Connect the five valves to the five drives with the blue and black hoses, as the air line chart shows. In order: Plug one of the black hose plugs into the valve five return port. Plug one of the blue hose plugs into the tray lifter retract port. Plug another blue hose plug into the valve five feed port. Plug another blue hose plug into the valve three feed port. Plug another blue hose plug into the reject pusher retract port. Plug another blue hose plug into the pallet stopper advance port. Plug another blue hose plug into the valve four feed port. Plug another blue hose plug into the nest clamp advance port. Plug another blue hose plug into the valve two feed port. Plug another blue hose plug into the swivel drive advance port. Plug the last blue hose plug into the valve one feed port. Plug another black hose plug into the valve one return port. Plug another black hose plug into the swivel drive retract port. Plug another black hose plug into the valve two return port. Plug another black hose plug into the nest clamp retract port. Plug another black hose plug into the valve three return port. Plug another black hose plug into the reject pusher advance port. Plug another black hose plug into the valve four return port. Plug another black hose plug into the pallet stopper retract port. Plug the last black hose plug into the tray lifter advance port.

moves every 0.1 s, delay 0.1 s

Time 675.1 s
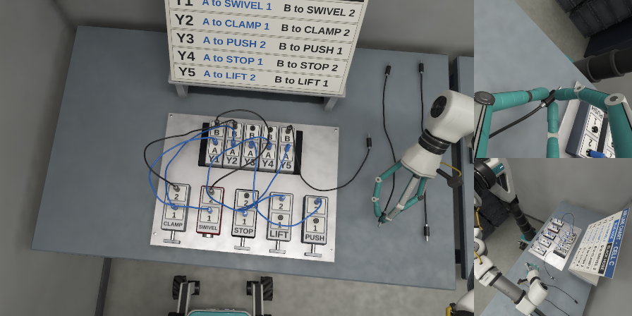C576 R585750277466568435408463509009t500487699i507504698m489506699e600664241

R465496523498512501500
R464501522498512501500
R463505520499511501500
R463507516500511501500
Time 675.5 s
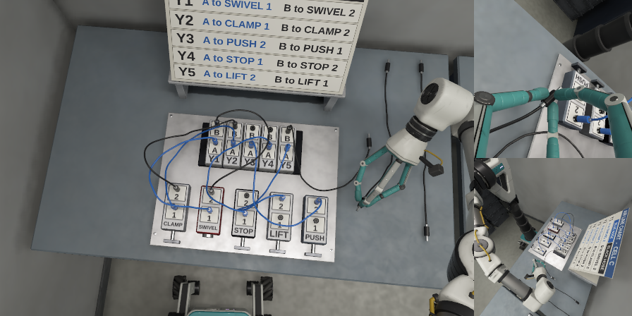C576 R573749286457566439410462523009t500487699i507504698m489506699e594667246

R464509511500510500500
R467510506500509500500
R472509502500507500500
R479506500
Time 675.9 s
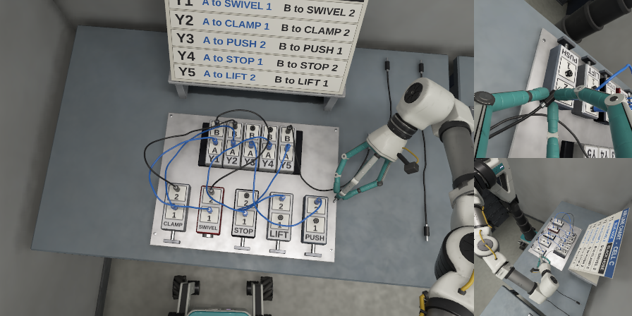C576 R561752290450565443413462533009t500487699i507504698m489506699e591670247

R487502498
hold
R497499498500501500500t500503499m502498500
hold
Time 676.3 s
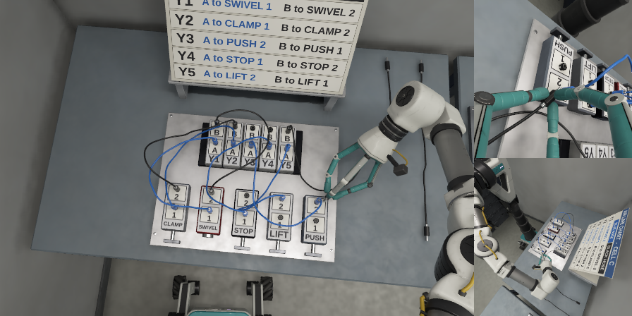C576 R556754291448566445414462535009t500487699i507504698m489506699e592671247

Rt500504499i499499500m504497499
hold
R500500498501501500500
R500503497501502500500
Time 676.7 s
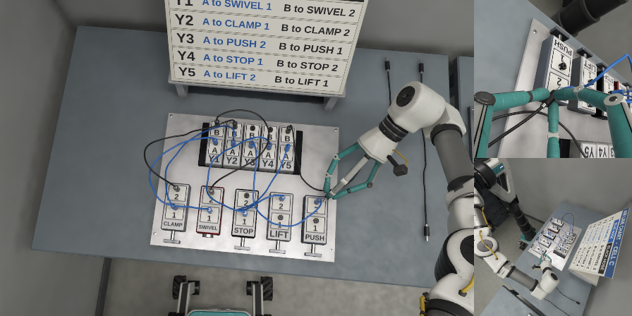C576 R556754291448565445415462536008t500488699i507504698m489507700e592671246

R500505496
R499506497500503500500
R499505498
R499504499
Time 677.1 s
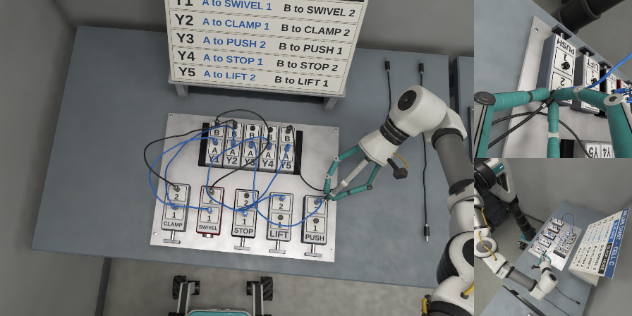C576 R557756290446566447416462538008t500488699i507504698m489507700e593672245

R498503498t500502499m502498499
R496504497t500499500m500499500
R496504496i501500500m499500500
Rt500498500i501501500m498501500
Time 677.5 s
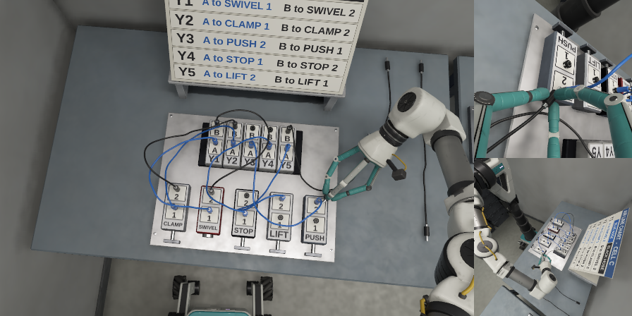C576 R556757290446565447416462539010t500487699i508504698m489507700e592673245

Rt500498500i501501500m497501500
hold
hold
hold
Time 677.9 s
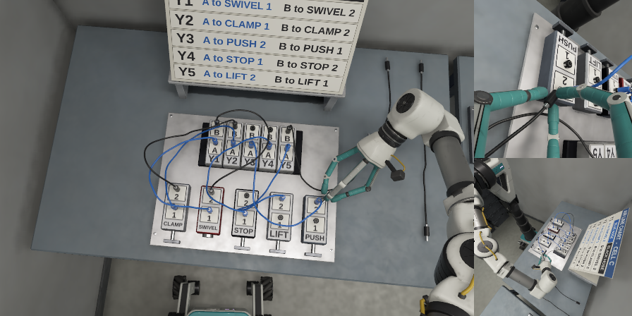C576 R556758290446565447416462539015t500485699i511505698m487508700e592674245

Ri499500500
Rt500501501i502502502m503498500
R499501498500498499500t500501500i500501501m503498499
R499500499500496499500t500505498i494497498m508495497
Rt500505498i492495497m507496497
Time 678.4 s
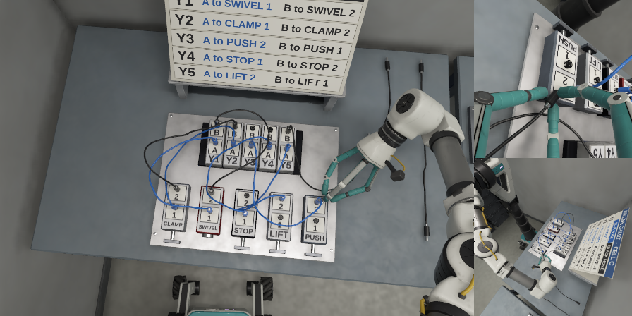C576 R556758290446566447416462538015t500486699i512507699m489507699e592674245

R499498499i492495497
R499497498t500504499i490495497m507496498
R499496498t500505498i489494496m508496497
R499492498t500506498i488494496m509495496
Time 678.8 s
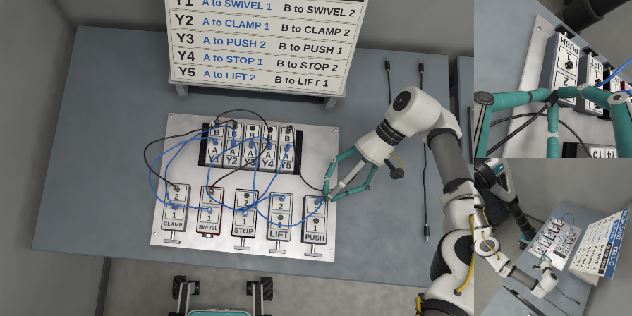C576 R556758290448566445415462536011t500488698i512506699m491505698e591674246

R499489498t500507497i488493495m511495495
R499490498
hold
R499496499t500506498m510496496
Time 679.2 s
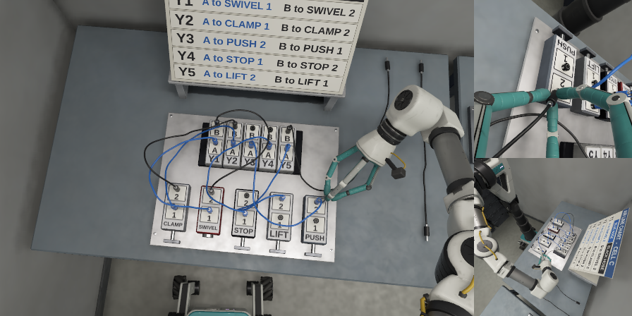C576 R556755289448566445414462536008t500489697i510506698m491504698e593672246

hold
R499498499
hold
R500495499
R502487500
